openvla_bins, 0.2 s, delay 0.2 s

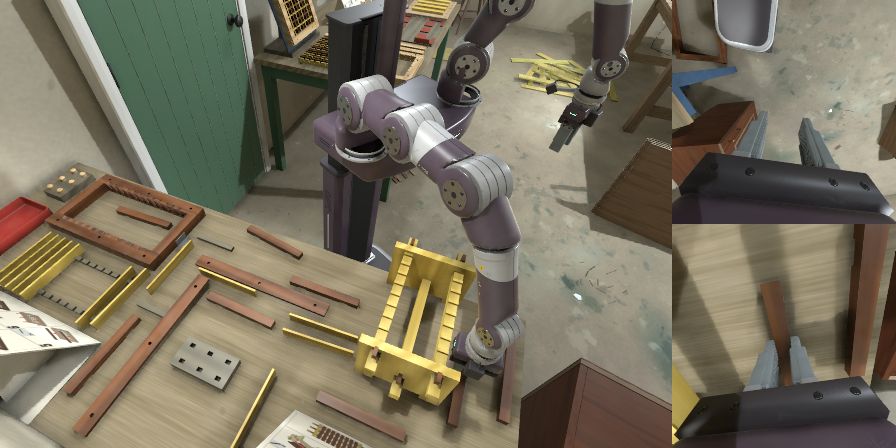R 294 338 801, -2 66 75, 92 30 -25, 21. L 633 -228 977, -2 66 75, 77 -47 43, 44. Base. Camera 845, 2 -66 -75

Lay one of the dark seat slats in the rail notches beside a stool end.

128 122 120 128 128 128 0 128 128 128 128 128 128 120 128 128 128
